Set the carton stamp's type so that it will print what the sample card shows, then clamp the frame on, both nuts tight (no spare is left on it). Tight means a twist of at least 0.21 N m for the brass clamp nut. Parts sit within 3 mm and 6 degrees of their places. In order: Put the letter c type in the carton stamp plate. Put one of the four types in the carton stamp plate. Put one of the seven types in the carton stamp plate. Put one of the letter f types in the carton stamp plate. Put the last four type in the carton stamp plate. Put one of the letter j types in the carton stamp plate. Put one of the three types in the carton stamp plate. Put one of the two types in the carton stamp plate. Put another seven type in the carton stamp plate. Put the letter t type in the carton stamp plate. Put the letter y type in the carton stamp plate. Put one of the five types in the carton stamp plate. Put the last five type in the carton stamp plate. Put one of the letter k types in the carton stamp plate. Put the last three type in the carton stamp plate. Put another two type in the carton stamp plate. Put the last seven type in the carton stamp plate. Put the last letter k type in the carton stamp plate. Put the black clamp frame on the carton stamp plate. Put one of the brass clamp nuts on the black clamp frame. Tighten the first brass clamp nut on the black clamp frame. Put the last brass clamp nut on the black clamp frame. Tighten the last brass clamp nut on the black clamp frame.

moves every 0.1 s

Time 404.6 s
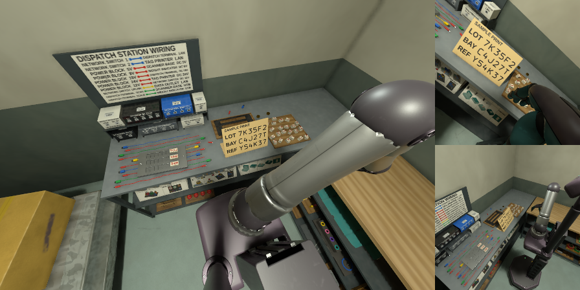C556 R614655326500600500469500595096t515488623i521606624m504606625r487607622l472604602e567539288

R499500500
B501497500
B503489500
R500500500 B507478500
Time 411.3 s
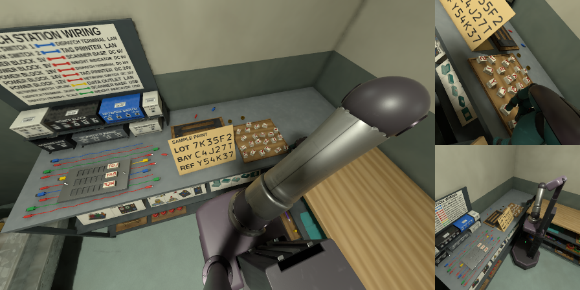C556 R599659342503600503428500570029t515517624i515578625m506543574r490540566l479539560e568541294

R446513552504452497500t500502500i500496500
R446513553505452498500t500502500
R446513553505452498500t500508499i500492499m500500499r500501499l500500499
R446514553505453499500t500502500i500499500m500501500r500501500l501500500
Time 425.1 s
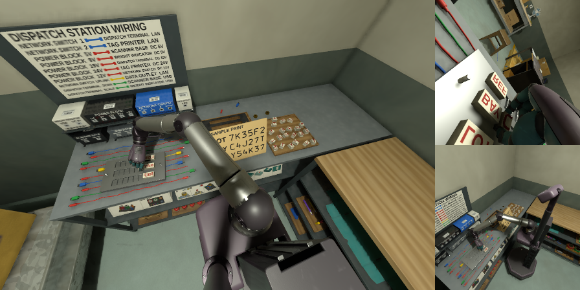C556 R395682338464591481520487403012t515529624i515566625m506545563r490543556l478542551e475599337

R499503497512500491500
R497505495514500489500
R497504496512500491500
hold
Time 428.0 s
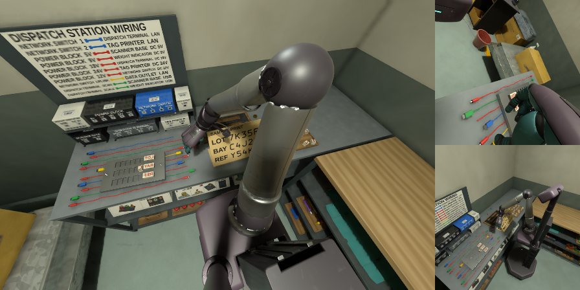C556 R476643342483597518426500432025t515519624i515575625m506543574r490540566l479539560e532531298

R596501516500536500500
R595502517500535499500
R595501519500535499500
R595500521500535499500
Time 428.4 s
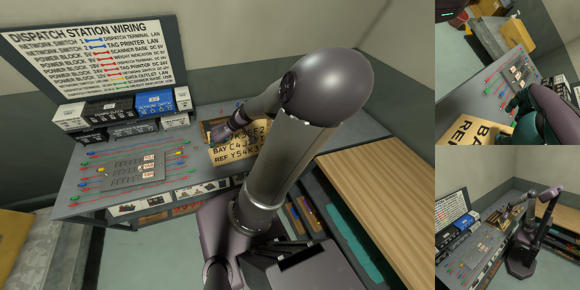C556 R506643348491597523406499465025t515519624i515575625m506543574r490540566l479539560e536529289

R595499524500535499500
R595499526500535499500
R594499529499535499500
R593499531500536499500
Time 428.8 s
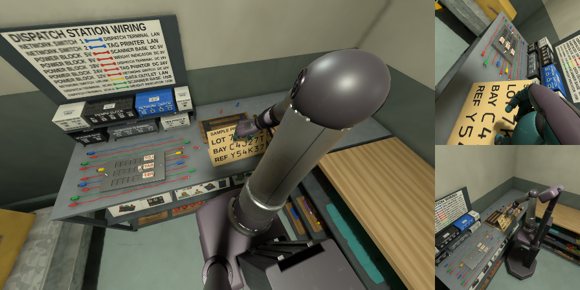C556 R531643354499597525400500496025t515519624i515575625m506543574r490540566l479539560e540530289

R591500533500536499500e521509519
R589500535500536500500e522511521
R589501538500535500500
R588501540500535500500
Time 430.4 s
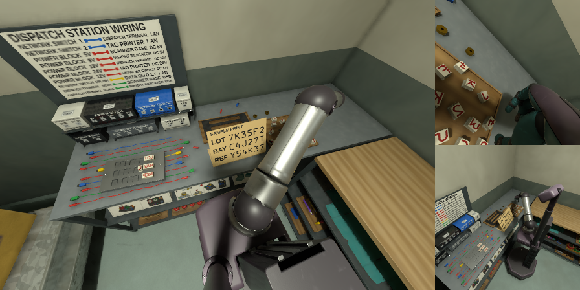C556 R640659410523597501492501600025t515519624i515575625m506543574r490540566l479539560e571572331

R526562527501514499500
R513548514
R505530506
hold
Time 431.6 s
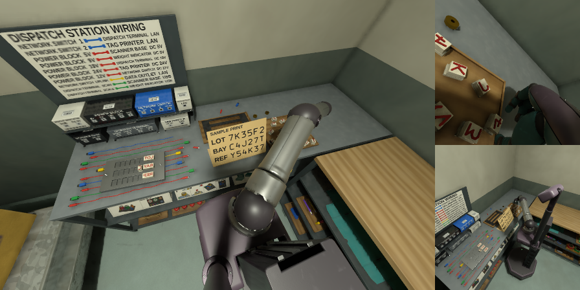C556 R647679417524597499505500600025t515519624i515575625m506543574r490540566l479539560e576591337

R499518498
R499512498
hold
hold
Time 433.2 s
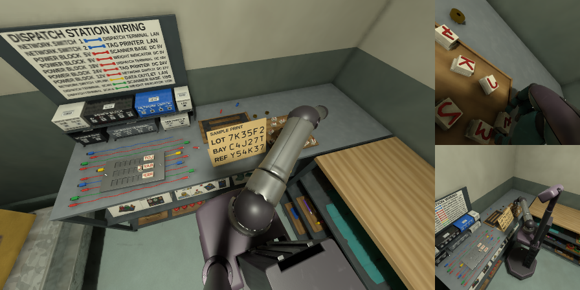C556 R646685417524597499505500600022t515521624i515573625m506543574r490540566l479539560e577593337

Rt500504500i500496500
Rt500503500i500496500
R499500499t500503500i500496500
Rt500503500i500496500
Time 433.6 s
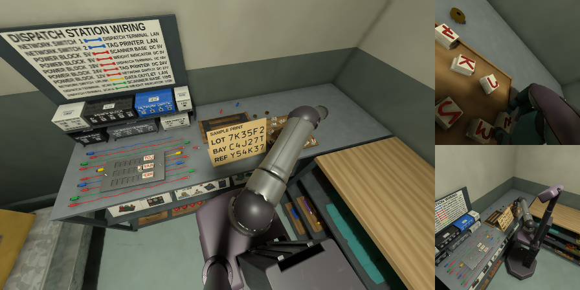C556 R646685416524597499505500600017t515524624i515569625m506543574r490540566l479539560e577593337

Rt500503500i500496500
Rt500503500i500496500
R500499499t500501500i500498500
Rt501507499i501492498m500500498r500500499l500501498
Rt501514496i502486495m500500497r500500497l501500497
Rt501516496i502484495m500500497l501500497
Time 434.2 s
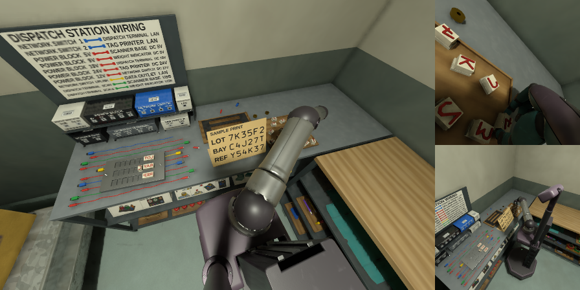C556 R646685417524597499505500600013t515526624i516565625m506543573r490540565l479539559e577594337

R499497499t501517495i502484495m500500497r500500497l501501497
R499485498m500500497r500500497l501500497
R499469498m500500497r500500497l500500498
R497451497m500500497r500500497l500500498e488470498
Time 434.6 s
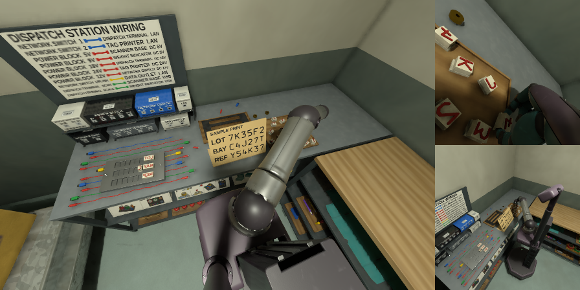C556 R646682416524597499505500600012t515528624i515565625m506543569r491540561l479539555e576592337

R493439494500498500500e484460495
R482431486500493500500m500500497r500501497l500501498
R471428474500487500500
R455428461501480499500
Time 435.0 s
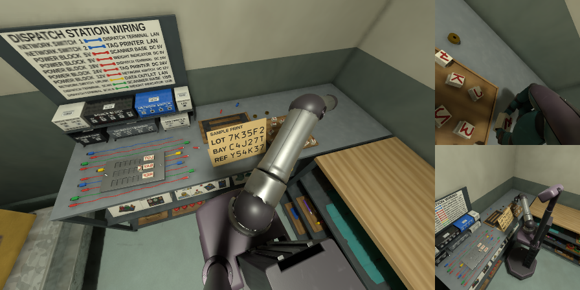C556 R642664413524597500499500600012t515528624i515565625m507543565r491541557l479540552e572577334

R441433450501474499500m500501498r499501499l500501499
R428447443501469499500
R421463439501467499500e475435443
R416480439501466500500m500501499r500501499l500501499e476448447
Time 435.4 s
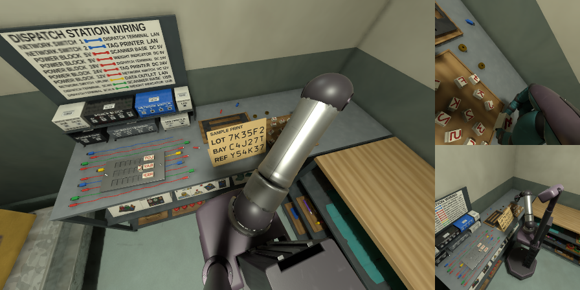C556 R624646399525596509471499596012t515528624i515565625m507544563r490542557l478541552e565552318

R416492440501466500500e478458452
R415499442501465500500e479466457
R415501443502465500500e479471461
R415501444502465501500
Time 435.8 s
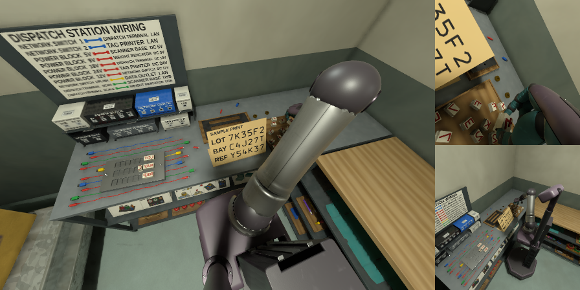C556 R602644384522596517443498582013t515528624i515565625m507545563r490542556l478542551e558540304

R416499446502466501500
R415499449501466501500
R413499451501466501500
R412500453501465501500
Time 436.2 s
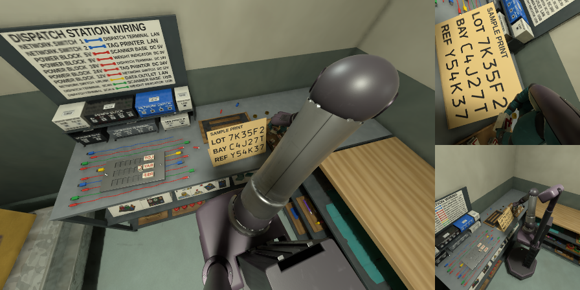C556 R572644368513596526416497554013t515528624i515565625m507545563r490542556l478542551e550533294

R411501454501465501500
R412501455501465501500
R412501457501466502500
R412501458501465502500
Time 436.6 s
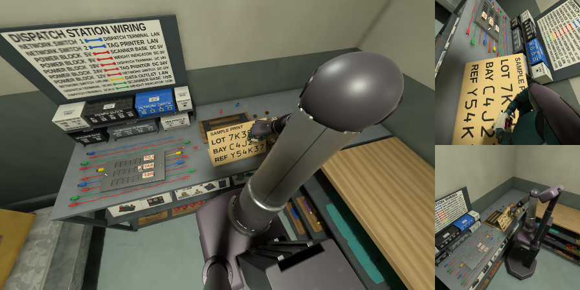C556 R545644355502595531402496520013t515528624i515565625m507545563r490542556l478542551e541529287

R412502460501466502500
R411501462501465502500
R410500465501466502500
R409500467501466502500
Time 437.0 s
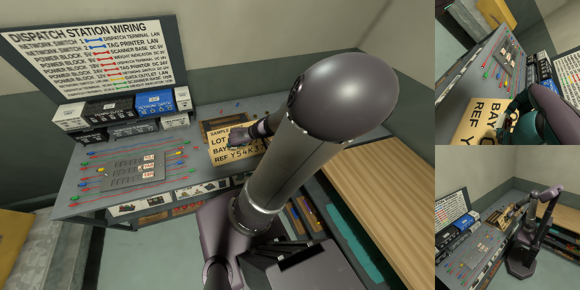C556 R517644344490595531401494485013t515528624i515565625m507545563r490542556l478542551e535528282

R408501469501466502500
R408501471500466503500
R407500474500466503500
R406498476500466503500
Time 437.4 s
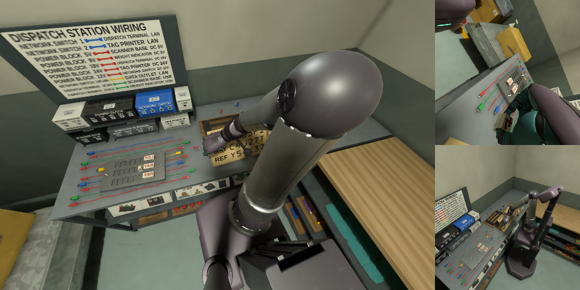C556 R489644335478594525413493451013t515528624i515565625m507545563r490542556l478542551e533528285

R404497478500466503500
R404497479500466503500
R403497479500466503500
R403498480500466503500
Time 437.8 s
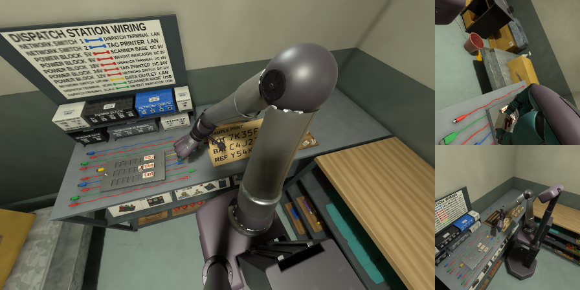C556 R460644329469594515436492424013t515528624i515565625m507545563r490542556l478542551e530532300

R402499482500466503500
R402500483499466503500
R401502485499467503500e433545553
R402509486499467503500e422554546
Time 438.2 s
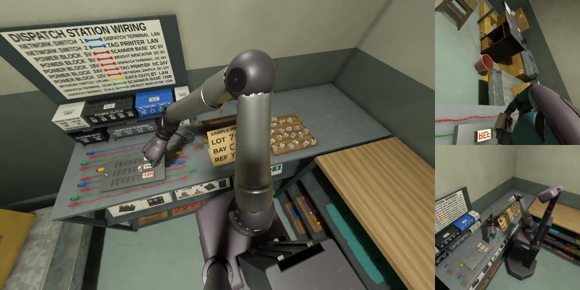C556 R430644324463593502468489406013t515528624i515565625m507545563r490542556l478542551e515543318

R403520488499467503500e413565538
R407537491499468502500
R411552494500470502500
R424563496500475502500
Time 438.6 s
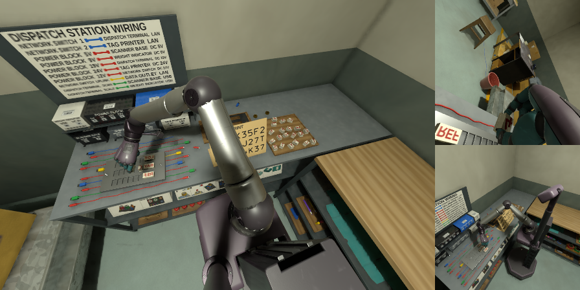C556 R400652321463592487502487401013t515528624i515565625m507545563r490542556l478542551e488564330

R440569498500480502500
R461564500500487501500
R479552501
R491534501501497501500
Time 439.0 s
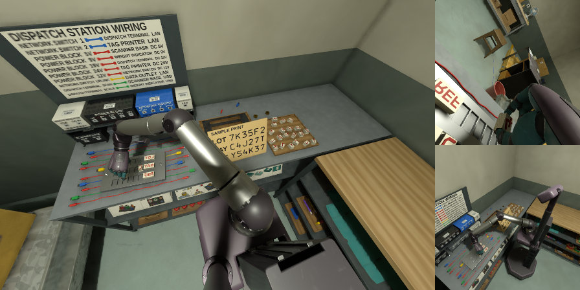C556 R386670320465592480519487403013t515528624i515565625m507545563r490542556l478542551e470590330

hold
hold
hold
hold
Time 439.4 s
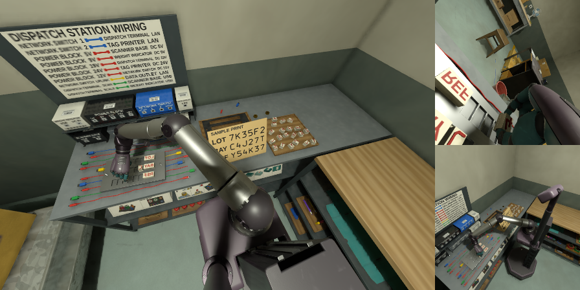C556 R384676320465592481521487403013t515528624i515565625m507545563r490542556l478542551e468594330

hold
hold
hold
R502499500
R503499500
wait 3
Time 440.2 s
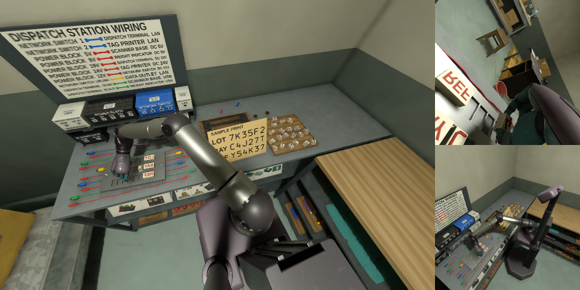C556 R384676321465592481521488403013t515528624i515565625m507545563r490542556l478542551e468594330

R504505500
R505510501499499501500
R505513501
R503512501
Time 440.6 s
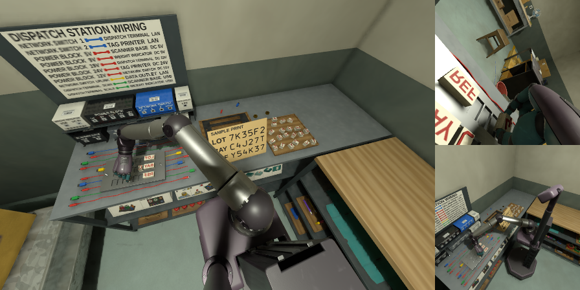C556 R385679321464591480522487403013t515528624i515565625m507545563r490542556l478542551e468595330

R502509500
R502507500
R504505502
R505503504
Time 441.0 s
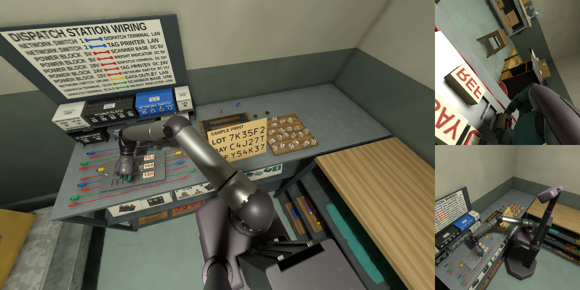C556 R385682321464591480522487403013t515528624i515565625m507545563r490542556l478542551e468597331

R504502504503500497500
R502502502507500494500
R499503498512500491500
R497504496514501489500
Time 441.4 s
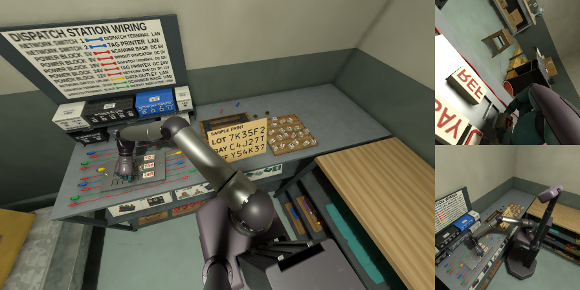C556 R385683322470594486521492403012t514529624i515566625m507545563r490542556l478542551e466597329

R498504496512501491500
hold
hold
hold
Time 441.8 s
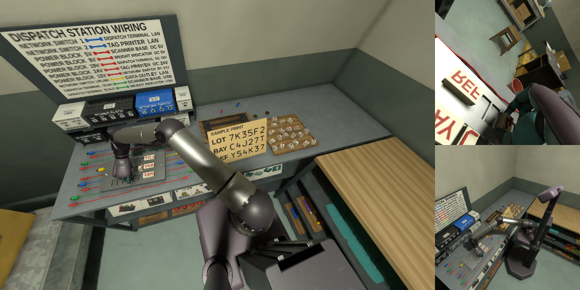C556 R385683322476597494520499402012t514529623i515566625m507545563r490542556l478542551e463594325

hold
Rt501511497i502487496r500501500
R502501500t500504499i501496499r500501500
Rt500499500i500501500r500499500
R502499500t500497500i500503500r500499500
R502489499t500495500i500504500
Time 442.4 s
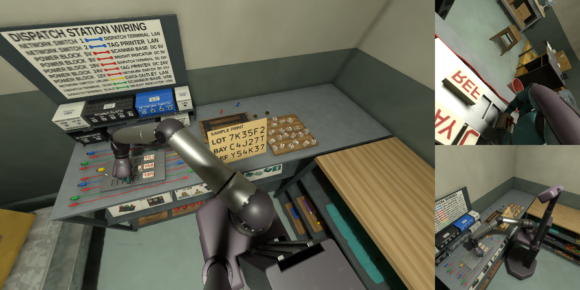C556 R385683322476597494520499402015t514527623i515569625m507545563r490542556l478542551e463594325

R502475499t500492500i500507500m500499505r500499504l500498504
R503455500500501500500t501493501m500498507l500499503
R507440501500503500500t501496501i501503500m500499508r500499507l501498506
R519431504500510499500m500500506l500500503e528443499
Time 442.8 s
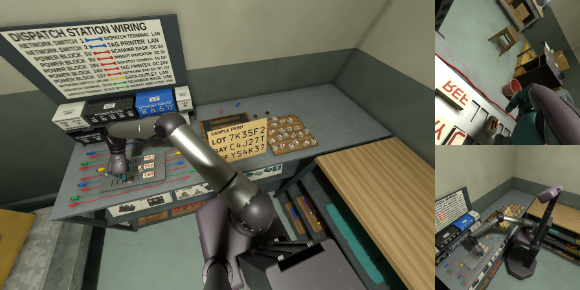C556 R386671322476597494519499402025t515519624i515575625m507543570r490541562l478540556e466587325

R535429507500518499500i500499500m500500504r500500504l500500503e545426499
R557429512500529498500m500500503l500500502
R575432516500537497500r500500502
R587447519500544497500
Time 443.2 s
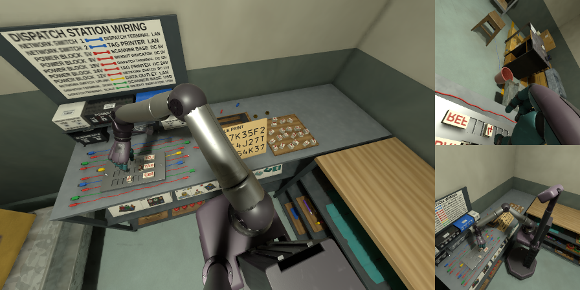C556 R402649326477597502489499401025t515519625i515574625m507543574r490541565l478540558e483563324

R593464519499547497500l501500501
R595482520498549497500e579439462
R595491520498549497500l500499501
R595497522498550496500l500499501
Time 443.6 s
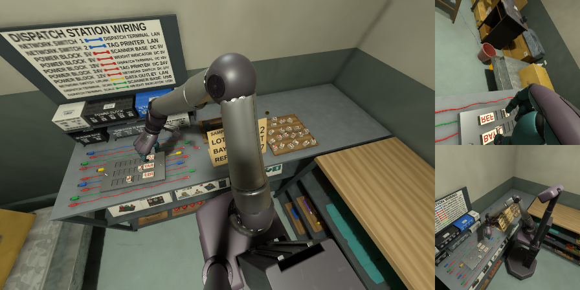C556 R426643332482598510447499415025t515519625i515574625m507543574r490541566l479540559e508541314

R596498523498550497500
R597500524497550497500
R597500524497550498500
R597500523497550498500
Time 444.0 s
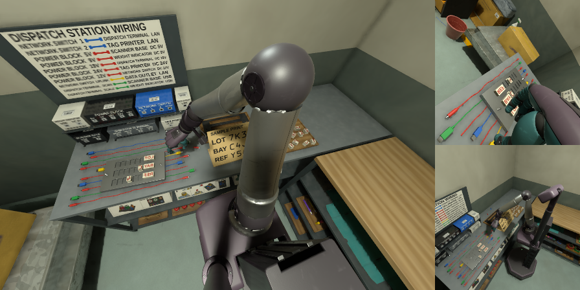C556 R459642340492599514409499459025t515519625i515574625m507543574r490540566l479539560e523531298

R597501523497550498500
R597501522497549499500
R596501521497549499500
R595501522497549500500
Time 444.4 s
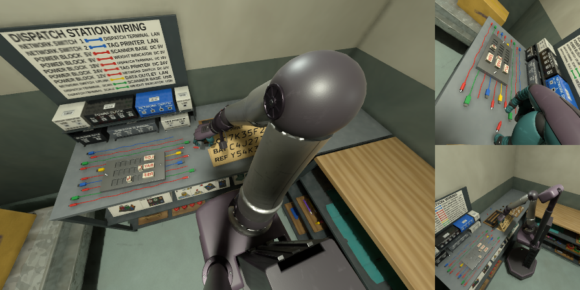C556 R485643346500599513400499504025t515519625i515574625m507543574r490540566l479539560e528528283

R594501522497550500500
R594502523497550500500
R594502522497550500500
R596501522497550501500
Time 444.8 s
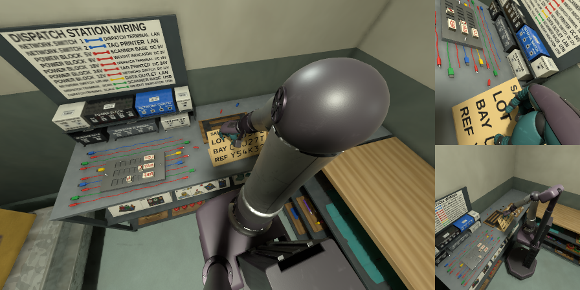C556 R514643353505600508416499554025t515519625i515574625m507543574r490540566l479539560e529527278

R597500523498550501500
R598499523498549501500
R597499524499549502500
R597500524499549502500
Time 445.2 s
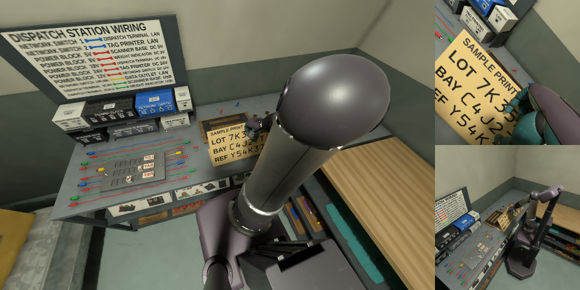C556 R547643360505600503460500592025t515519625i515574625m507543574r490540566l479539560e531527280

R597502524499550502500
R597513525499550502500
R596528526500550502500
R591543526501547502500
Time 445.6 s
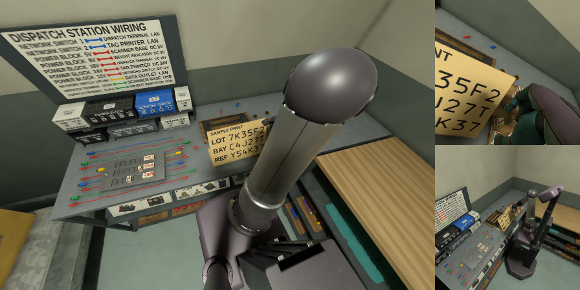C556 R572646366503600500506500600025t515519625i515574625m507543574r490540566l479539560e537530291

R586554525501544502500e547532563
R572560520500537501500e536538567
R556560514500529501500e520541570
R541557511500522500500e505544569
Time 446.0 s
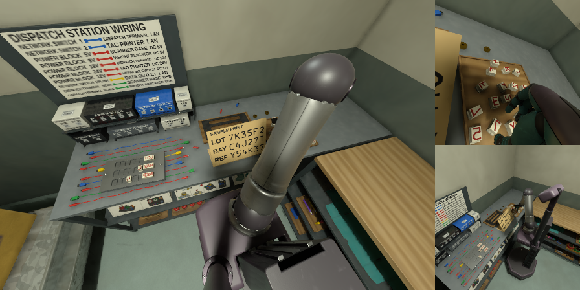C556 R597665372499600499549501587025t515519625i515574625m507543574r490540566l479539560e549540310

R528550508500514499500e496541561
R516542506501508498500e490537551
R507529504e490527536
Re492516521
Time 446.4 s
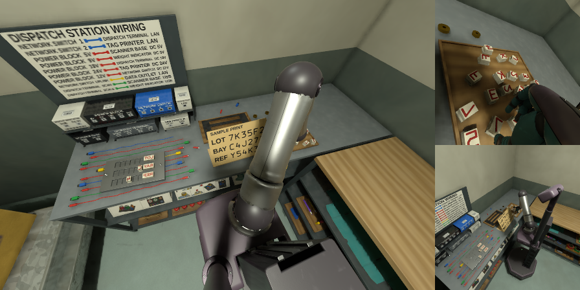C556 R603678374500600500557500582025t515519625i515574625m507543574r490540566l479539560e549551325

hold
hold
hold
hold
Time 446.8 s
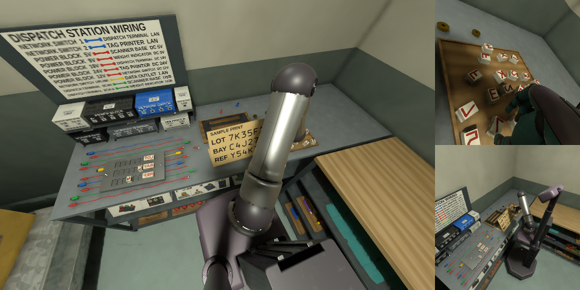C556 R603679374500600500557500582025t515519625i515574625m507543574r490540566l479539560e548553328

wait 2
R498500499
R498501499
hold
R499500498
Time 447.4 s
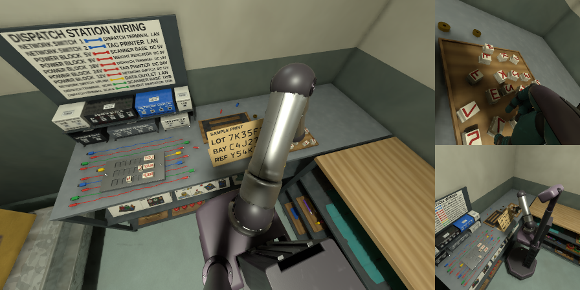C556 R602679374500600500557500582025t515519625i515574625m507543574r490540566l479539560e547553328

hold
hold
hold
R499506498
R499512498
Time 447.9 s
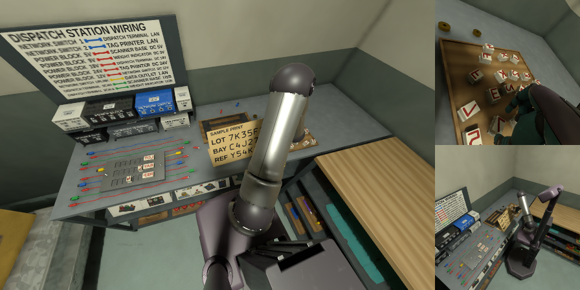C556 R602679374500600500557500582025t515519625i515574625m507543574r490540566l479539560e547553329

R498516498
R499514499
R499510498
hold
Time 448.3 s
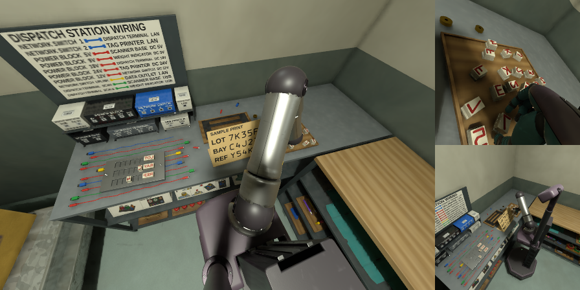C556 R602684374500600500557500582025t515519625i515574625m507543574r490540566l479539560e546557333

R500502498
hold
hold
hold
Rt500505500i500496500
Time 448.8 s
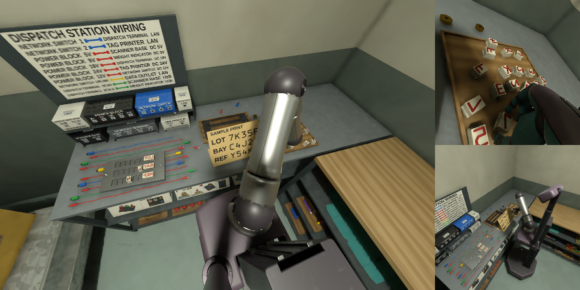C556 R602685374500600500557500582024t515519625i515574625m507543574r490540566l479539560e546558333

hold
R499500498t500505500i500496500
Rt500505500i500496500
Rt500504500i500496500
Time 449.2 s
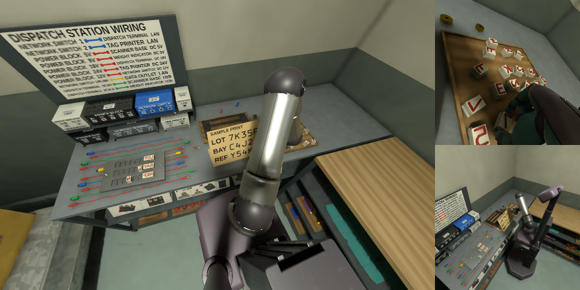C556 R602685373500600500557500582015t515526625i515569625m507543574r490540566l479539560e546558334

Rt500504500i500496500
Rt500505500i500501500
R500497499t500504499i500496499
R501486499t500509497i501489497m500500498r500500498l500501498
R501471500t501514495i502482495m500500497r500500497l501500497
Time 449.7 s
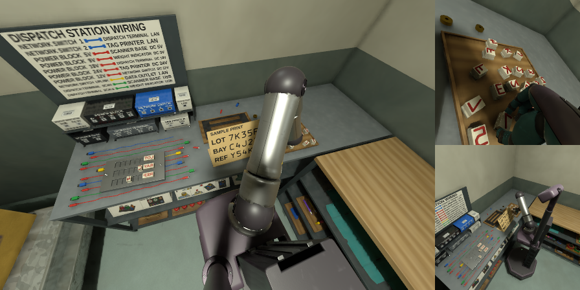C556 R602684373500600500557500582012t515529624i515568625m507543574r490540565l479539559e546557333

R499453498500500501500t502516495i503483495m500500497l501500497
R496442496m500500497r500500497l501501497e516452437
R490442493500500500500t501516495m500500497r500500497l501500498e513454434
R484449491500499499500m500500497l500500498
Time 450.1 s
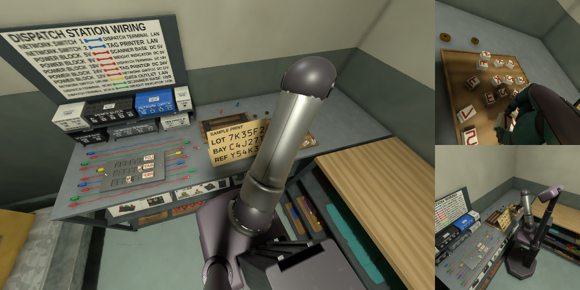C556 R601669373499600500557500582011t515529624i516566625m507544570r490540561l479540555e549545318

R478457491m500500497r500500497l500500498
R473461490500498499500e514474437
R459454484500497498500m500500497r500501497l500501498e505472427
R441447476500496498500
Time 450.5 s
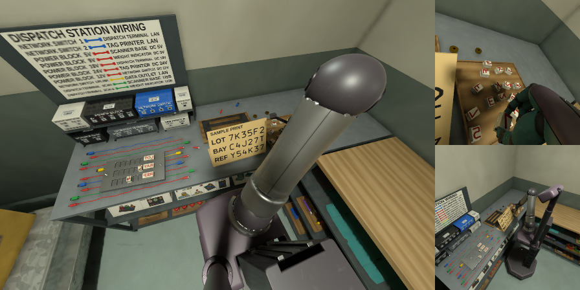C556 R593656370500600500556500583011t515529624i516566625m507544566r491541558l479540553e551536299

R423452470500494497500t502516496m500500497l500501498
R412466469500493497500m500501498r499501499
R408483469499493498500
R407494471499493498500
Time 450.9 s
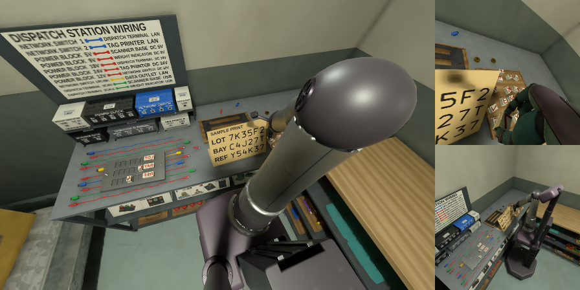C556 R566643361504600501550497586012t515529624i516566625m507545563r490542557l478541551e538528280

R408500472500493499500m500501499r500501499l500501500
R408502473500492499500
R408502475500492499500
R408502476500491498500
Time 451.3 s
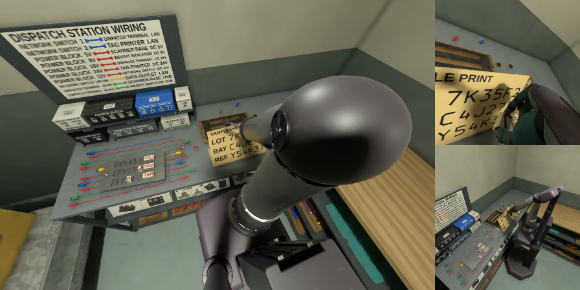C556 R538643354507600501543496590012t515529624i516566625m507545562r490543556l478542551e527526269

R407502478500491498500
R407501480501491499500
R407500482501491499500
R406500484500490499500
